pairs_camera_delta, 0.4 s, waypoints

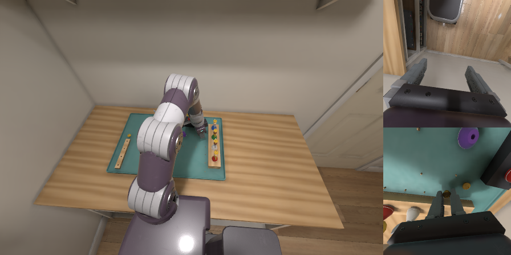R 58 41 915, 20 55 81, -29 -76 59, 20. L -468 424 331, 0 61 79, -7 79 -61, 94. Base. Head -86 52. Camera 1596, 0 -61 -79

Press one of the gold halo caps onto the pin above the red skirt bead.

R: position x=-2 y=-49 z=-54 rotation rx=-0.1 ry=-15.8 rz=-20.5 grip=-8 | L: position x=+0 y=+0 z=+0 rotation rx=+0.0 ry=+0.1 rz=+0.0 | base forward=+0 left=+0 turn_left=+0.0 | head pan=+0.1 tilt=+0.0
